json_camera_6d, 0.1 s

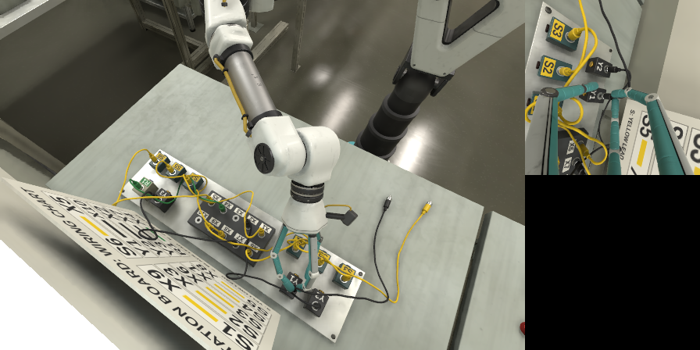R 75 230 538, -3 94 34, -65 24 -72, 24, tips 0 -37 200, 4 1 199, -9 11 201. Base. Camera 688, -2 -46 -89
{"arm": {"position": [0.075, 0.230, 0.538], "rotation": [0.757, 0.241, -0.607, -0.653, 0.243, -0.717], "gripper": 0.024, "thumb": [0.000, -0.037, 0.200], "index": [0.004, 0.001, 0.199], "middle": [-0.009, 0.011, 0.201]}, "base": [0.000, 0.000, 0.000]}

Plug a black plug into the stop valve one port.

{"arm": {"position": [0.074, 0.231, 0.540], "rotation": [0.757, 0.241, -0.608, -0.653, 0.243, -0.717], "gripper": 0.010, "thumb": [0.000, -0.038, 0.200], "index": [-0.002, 0.004, 0.197], "middle": [-0.001, 0.006, 0.199]}, "base": [0.000, 0.000, 0.000]}
